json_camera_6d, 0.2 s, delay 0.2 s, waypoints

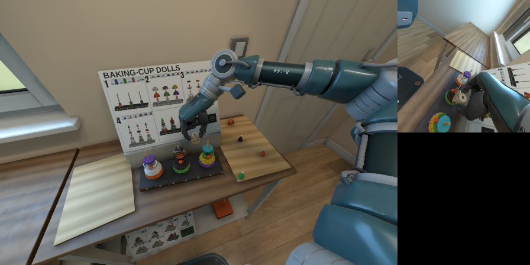R -15 11 440, 4 78 62, -96 21 -20, 13, tips 15 26 124, 15 65 126, 7 44 67, -10 42 59, -21 41 54. Base. Head -14 43. Camera 1281, 0 -73 -69
{"arm": {"position": [-0.015, 0.011, 0.440], "rotation": [0.290, 0.586, -0.756, -0.956, 0.210, -0.204], "gripper": 0.013, "thumb": [0.015, 0.026, 0.124], "index": [0.015, 0.065, 0.126], "middle": [0.007, 0.044, 0.067], "ring": [-0.010, 0.042, 0.059], "little": [-0.021, 0.041, 0.054]}, "base": [0.000, 0.000, 0.000], "head": [-0.251, 0.752]}

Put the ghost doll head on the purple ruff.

{"arm": {"position": [-0.112, 0.023, 0.430], "rotation": [0.313, 0.588, -0.746, -0.949, 0.222, -0.224], "gripper": 0.000, "thumb": [0.015, 0.031, 0.123], "index": [0.015, 0.060, 0.124], "middle": [0.007, 0.044, 0.067], "ring": [-0.010, 0.041, 0.060], "little": [-0.021, 0.041, 0.054]}, "base": [0.000, 0.001, 0.000], "head": [-0.248, 0.752]}
